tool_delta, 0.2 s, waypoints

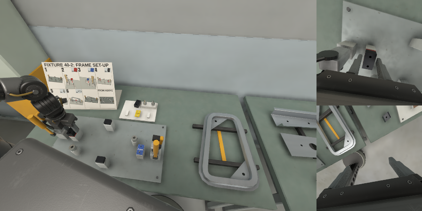R 533 317 23, 0 100 0, 93 0 -38, 110. L -447 619 358, -1 100 1, 99 1 -12, 41. Base. Head 22 50. Camera 718, 0 77 64, 100 0 0

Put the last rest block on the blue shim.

R500500500 L508506476500500492500 B500500500 E499500
